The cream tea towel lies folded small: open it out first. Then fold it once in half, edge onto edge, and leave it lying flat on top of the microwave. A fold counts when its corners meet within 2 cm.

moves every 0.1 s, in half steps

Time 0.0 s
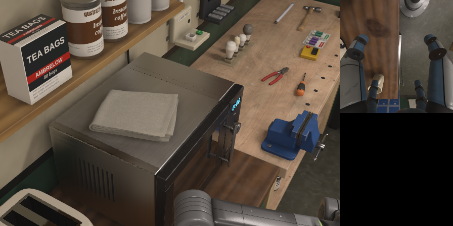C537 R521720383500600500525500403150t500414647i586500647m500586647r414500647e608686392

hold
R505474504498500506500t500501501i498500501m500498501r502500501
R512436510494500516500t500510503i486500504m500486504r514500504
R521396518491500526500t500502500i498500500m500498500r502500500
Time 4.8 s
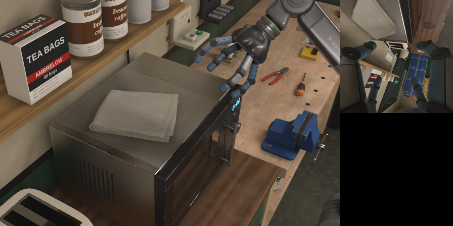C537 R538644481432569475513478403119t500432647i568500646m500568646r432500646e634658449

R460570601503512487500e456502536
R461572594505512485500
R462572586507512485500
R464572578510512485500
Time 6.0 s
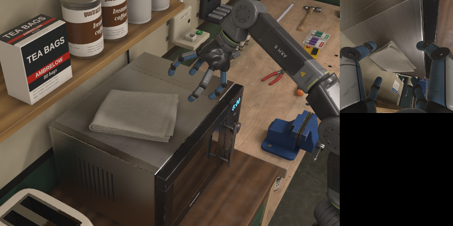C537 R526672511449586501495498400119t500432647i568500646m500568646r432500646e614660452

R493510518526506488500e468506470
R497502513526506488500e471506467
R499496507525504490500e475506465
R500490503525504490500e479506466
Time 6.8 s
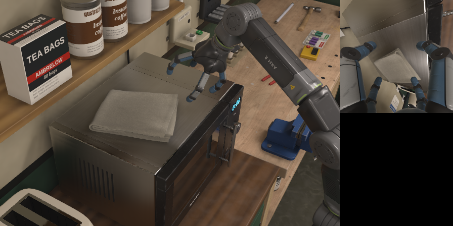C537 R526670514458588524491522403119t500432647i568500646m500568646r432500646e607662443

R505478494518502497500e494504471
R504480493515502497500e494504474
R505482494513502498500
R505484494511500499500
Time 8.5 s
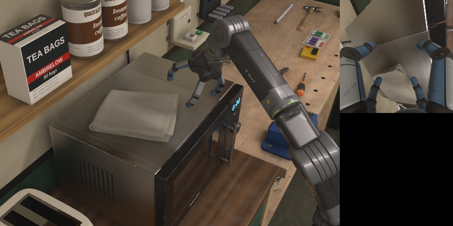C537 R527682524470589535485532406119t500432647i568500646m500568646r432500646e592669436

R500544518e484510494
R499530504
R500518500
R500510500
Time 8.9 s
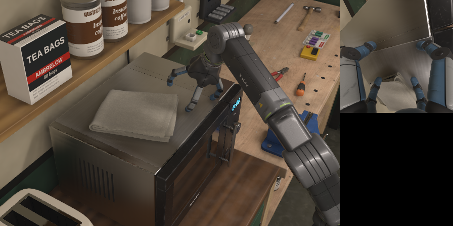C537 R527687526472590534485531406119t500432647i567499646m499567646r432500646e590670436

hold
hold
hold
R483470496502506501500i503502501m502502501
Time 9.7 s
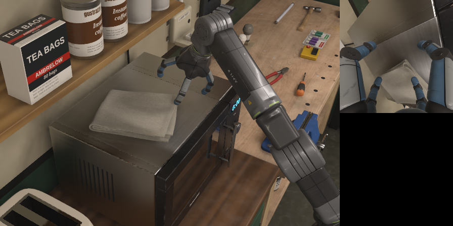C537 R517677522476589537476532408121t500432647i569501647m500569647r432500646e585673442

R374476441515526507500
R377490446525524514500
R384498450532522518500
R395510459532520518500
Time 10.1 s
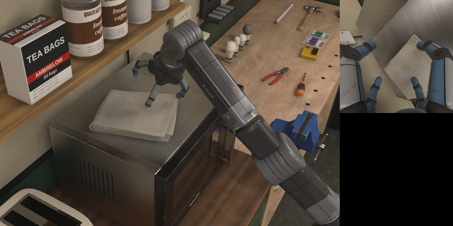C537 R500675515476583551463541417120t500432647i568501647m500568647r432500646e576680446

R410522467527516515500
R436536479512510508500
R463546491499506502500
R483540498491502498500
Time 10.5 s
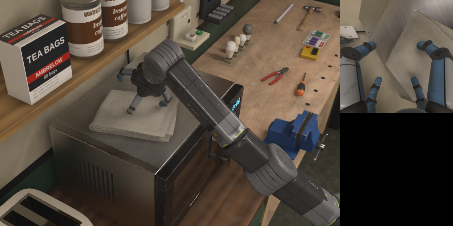C537 R490679512476578558456545422120t500432647i568501647m500568647r432500646e571685442

R493530505490500496500
R502516510491494495500
R510510516490486494500
R519508527485474493500m500500499
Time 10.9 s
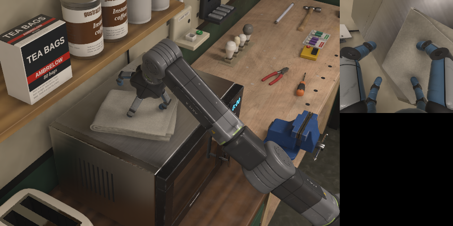C537 R490683513476582553460541418119t500432647i567500647m499568647r432500646e570686444

R527508536482464490500
R533508544481456489500i501500499
R536506547482452487500m501501500
R539506547484450488500i502499499
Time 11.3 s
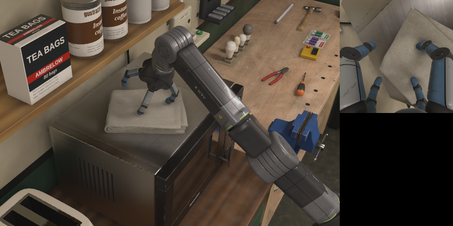C537 R495684518472588539480535408119t500432647i567500646m499568646r432500646e573682450

R540506545486448488500
R543506542489448491500m502501500
R546504542492446493500i502500500
R547502541495446496500
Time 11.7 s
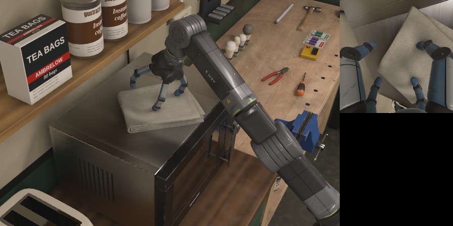C537 R501685524467591526507530405120t500432647i568500646m499568646r432500646e576680456

R548502539498446499500i502500501m502501501
R549502538500446500500
R551502539502446501500
R552502537502446501500m502500500
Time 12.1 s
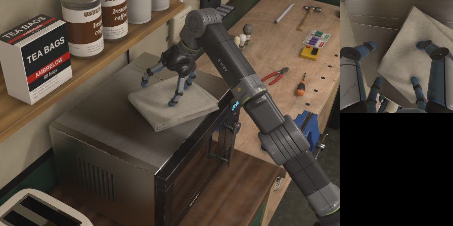C537 R507685528463591517530529409120t500432647i568500647m500568647r432500646e581676459

R554500539502446501500
R555502537500446500500
R557500538500446500500
R558502537500446500500
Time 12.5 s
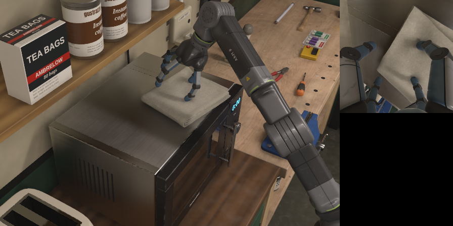C537 R516685534459591505556529422119t500432647i568500647m500568647r432500646e585675465

R556498536502448501500
R547478528501458508500
R535456520500474516500t500503500i499501499m501499499r503500500
R530450521498496517500i496500500m500496500r506500500
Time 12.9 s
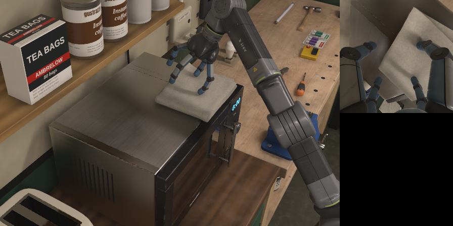C537 R523681538456590496570532435117t500434647i567500647m501567647r434500646e588675473

R529458525500518516500t500512500i483500500m499483500r518500500
R529476533499534510500t500503500i497500500m499496500r504500500
R531488537500546506500t500503500i496500500m500496500r503500500
R533498542500552503500t500499500i498500500m500497500r503500500
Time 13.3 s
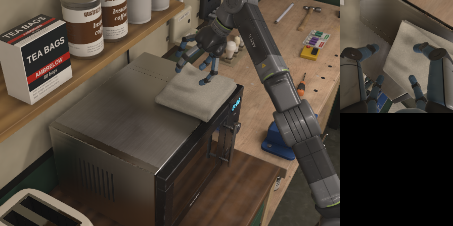C537 R527677543451587503557535425103t500440647i560500647m500559647r442500647e591673472

R534500543502554501500t500505500i485500499m500485499r516500499
R534502546502554501500t500500499i499500500m500499500r502500500
R536502544502554501500t500504500i497500500m500497500r503500500
R534500543502554501500t500509500i496500500m500497500r502500500
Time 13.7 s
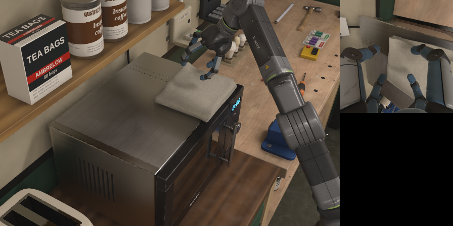C537 R532677550453587517534536413093t500443646i553500647m500552647r450500646e592671467

R533502542502552501500t500511500i495500500
R523500531500540500500t500505500i495500500
R514502520500524500500t500503500i495500500m500495500r505500500
Rt500508499i487500498m500487498r513500498
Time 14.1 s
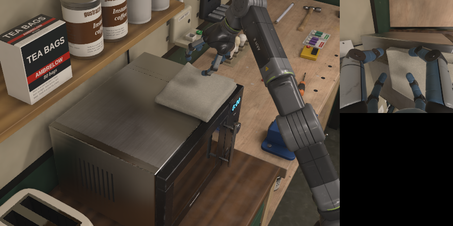C537 R535678554457586526516536408078t500452646i546500647m500546647r455500646e591671465

Rt500502500i499500500m500500501r499500500
Ri503500500m500504500
hold
R502502501
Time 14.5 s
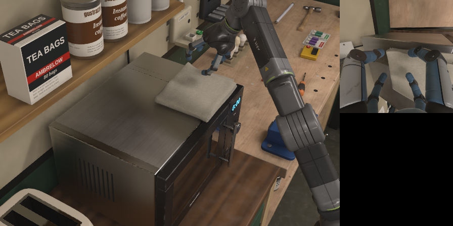C537 R536678555457586526515536408077t500454646i546500646m500546646r454500646e591671465

R513522509500496500500m500501500
R525542517500492500500
R527552515
R519550509t500502500i498500500m500497500r502500500
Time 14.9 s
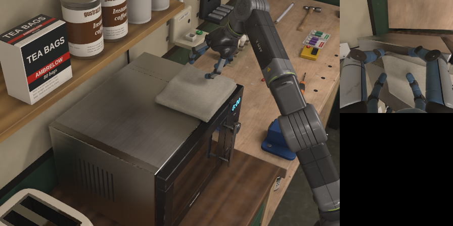C537 R538682556456586525518536408078t500453646i546500646m500547646r453500646e592670463

R509536502t500503500i496500500m500496500r504500500
R505522497t500504500i495500500m500495500r505500500
R504510495i497500500
R502506494t500503500i496500500m501496500r504500500
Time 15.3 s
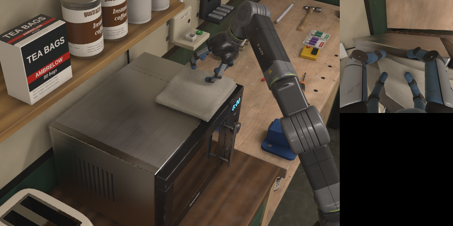C537 R539686556456586525519536408068t500457646i542500646m498542646r458500646e592669461

R501504493i498500500m501499500r502500500
R501504493t500502500i497500500m502498500r503500500
R501504493t500504499i495500499m502495499r505500499
R501504493t500504500i496500500m502497501r504500500
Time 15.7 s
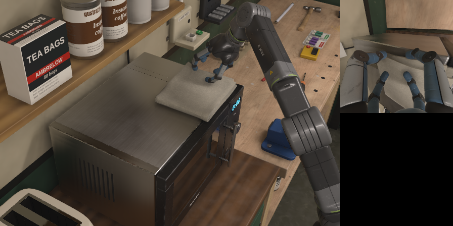C537 R540687555456586525519536408060t500461646i538500646m499537645r462500646e593669459

R501504493t500504500i496500500m502497501r504500500
R502504494t500504501i496500501m501497501r504500501
R501504493t500504500i496500500m501497500r504500500
R502504494t500502500m501497500
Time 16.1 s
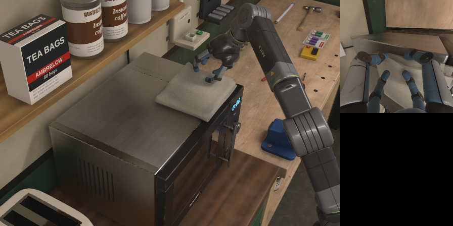C537 R540687554456586525519536408051t500466647i534500647m498533646r466500646e593668458

R501504493t500503499i495500499m502495499r505500499
R502502494t500505500i496500500m502497501r504500500
R501500493i496500500m502497501r504500500
R501500493t500504500i496500500m501498501r504500500
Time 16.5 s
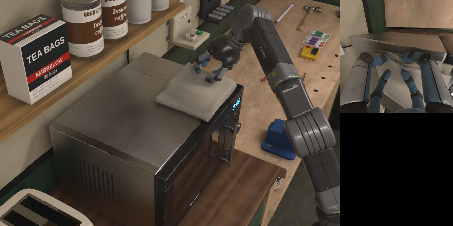C537 R540687553456586525519536408041t500471646i529500646m499528646r471500646e594668457

R501500493t500504500i496500500m501497500r504500500
R501500493t500501500i498500500r502500500
R501498493t500503499i496500499m501496499r504500499
R501498493t500504500i496500500m501497501r503500500
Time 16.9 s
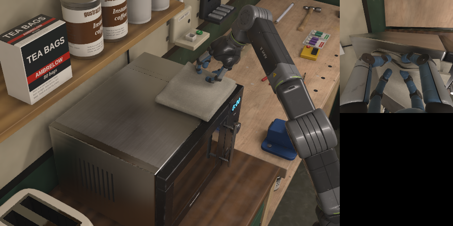C537 R540687552456586525519536408033t500474646i526500646m499524645r475500646e595667456

R501498493r503500500
R501498493t500503501i497500501m501497501r503500501
R501498493t500504500i496500500m501496500r503500500
R502498494t500505500i495500500m501496500r504500500
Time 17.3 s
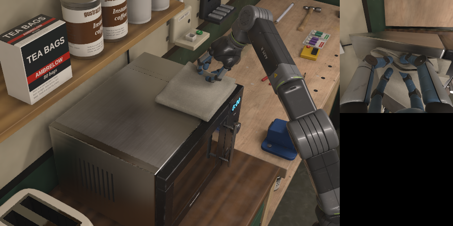C537 R540687551456586525519536409024t500479646i522500647m500520646r478500646e595667455

R504500493t500505500i495500500m500496500r505500500
R504500493t500504500i495500500m500496500
R501500493t500505500i494501500m501495500r504500500
R500500494t500503500r505500500
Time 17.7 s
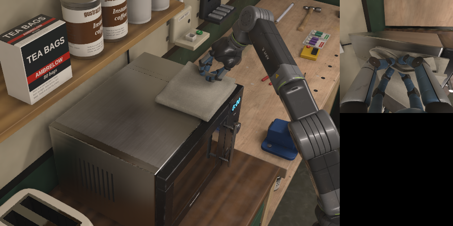C537 R541687550456586525519536409015t500485647i517499648m499516647r483500646e596666454

Rt500502499i495501498m501496498r503500499
Rt500503498i493501496m501494497r505500498
Ri493501497r504500498
hold
hold
R501500498
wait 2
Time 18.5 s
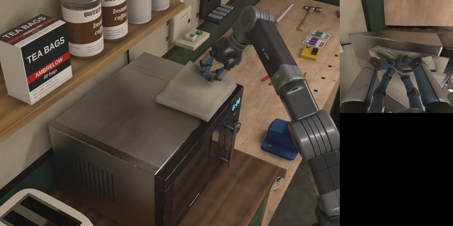C537 R541687549456586525519536408011t500487645i515498647m498514646r486500645e596666453

hold
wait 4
R497486495t500505498i490502495m502491496r507500497
R495472490t500510495i484502491m502485492r513500493
R492458488t500511494i481502489m502482490r516500491
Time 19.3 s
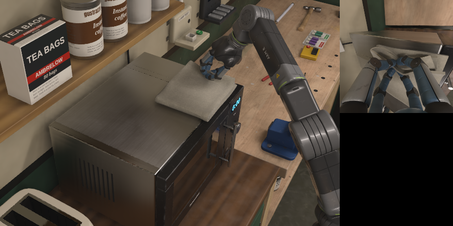C537 R541685548456586525519536409007t500488645i513498646m498511645r489501644e596666453

R491452486m502484491
R491450486
R491452486
R494464489
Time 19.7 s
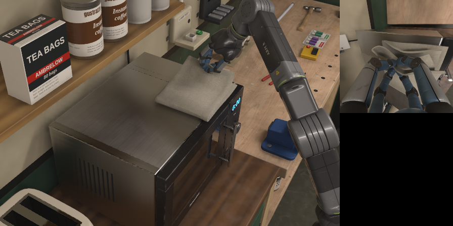C537 R539678547456586525519536409005t500489645i513498646m497510644r490501644e596667455

hold
Rt500510495
hold
hold
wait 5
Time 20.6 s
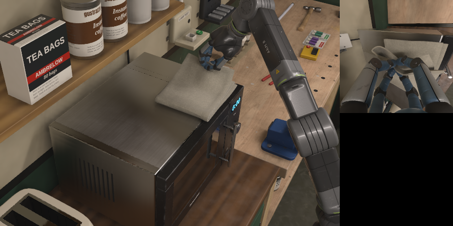C537 R539676546456586525519536408004t500490645i512498645m497510644r490501644e596667456

R490470481505496497500
R476440461511492494500
R464418437516488490500
R455414424520486489500
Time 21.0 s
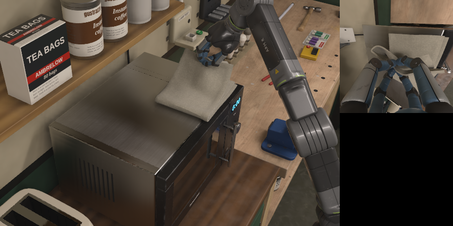C537 R536668541458586528523540411004t500490645i512498645m497510644r490501644e595667456

R448422413523484488500
R443432403526482488500
R440444398526480488500
R439456394526480488500
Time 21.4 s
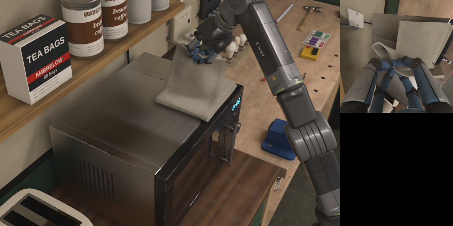C537 R528658527460585535533549419004t500490645i512498645m496509644r490501644e594668453

R437470390529480488500
R437482387530480489500
R435496386532478491500e492510403
R435508386532478491500e488520392
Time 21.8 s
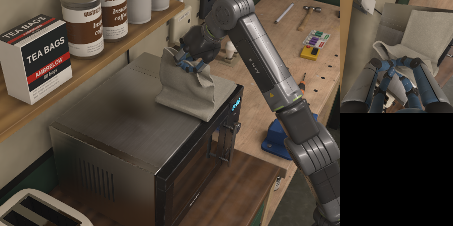C537 R518655511461581544544558432004t500490645i512498645m496509644r490501644e592668443

R437518387535478490500e485528383
R438526388535478490500e491534379
R440536389536478492500
R441548394535476493500
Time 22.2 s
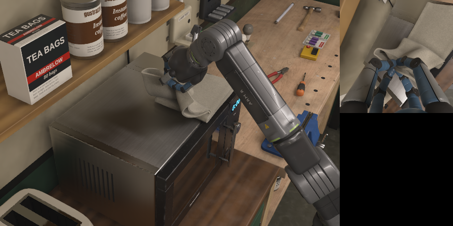C537 R509659495459575553554566448003t500490645i512498645m496509644r490500644e590673426

R445562399536476495500
R448572404538476496500
R454578413539476497500
R459580422537476497500
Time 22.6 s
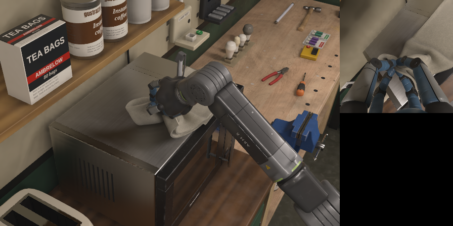C537 R500669482454565561561573469003t500490645i512498645m496509643r489500644e593680408

R468578436534478498500
R474576448530482499500
R479574458528484501500
R482570463526484501500
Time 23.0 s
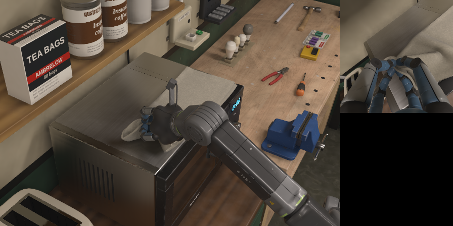C537 R496680474448555565563576486003t500490645i512498645m496509643r489500644e598688394

R488552474518488500500
hold
hold
hold
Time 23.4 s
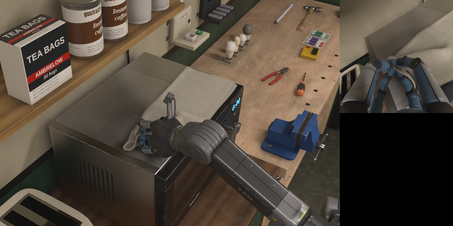C537 R495685471445551566564577494003t500490645i512498645m496509643r489500644e601693389

hold
hold
R495500490t500512493i479502487m504483490r518500489
R490500484t500516490i474502483m503478486r523500485
R487500481t500512493i480502488m503484491r517500490
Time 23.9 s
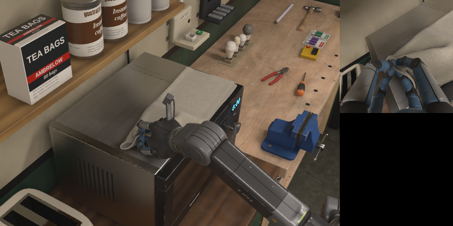C537 R494685470445551566564577494002t500490645i511498645m496508643r489500644e601693389

Rt500501499i495502497m503498499r504500498
R494498492t500492502i506502501m503509503r493500502
R497498495m503509503r494500502
Rt500488501i510502500m504514503r488500502
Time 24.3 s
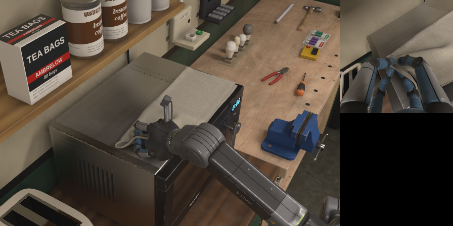C537 R493685469445551566564577494017t500483647i517500646m498516646r484500646e600693388

R498498496t500496500i505501500m505509502r495500501
R498498496t500494500i508501500m503511501r493500500
R497496495t500498500i503500500m501503500r497500500
R496486483t500493500i507500500m499506499r492500500
